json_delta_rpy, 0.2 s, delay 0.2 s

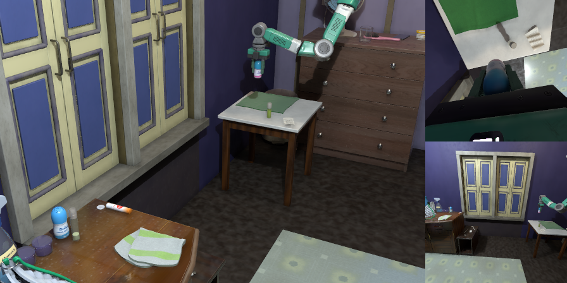R 254 -405 765, 0 0 -100, 0 100 0, 40. Base. Camera 2589 516 1470, -81 -42 -41, -46 89 0

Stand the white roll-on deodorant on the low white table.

{"arm": {"position": {"x": -1.2, "y": -5.3, "z": -15.2}, "grip": 0.31}}
